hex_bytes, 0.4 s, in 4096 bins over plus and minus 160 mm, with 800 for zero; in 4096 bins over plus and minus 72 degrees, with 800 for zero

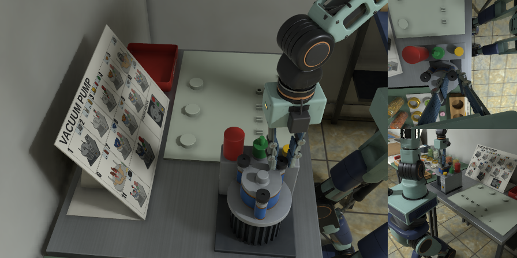R 163 662 540, 0 100 0, 99 0 10, 25. Base. Camera 873, -2 73 69, 100 2 0

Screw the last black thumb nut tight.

8007FF80D800800C08FF3800800800
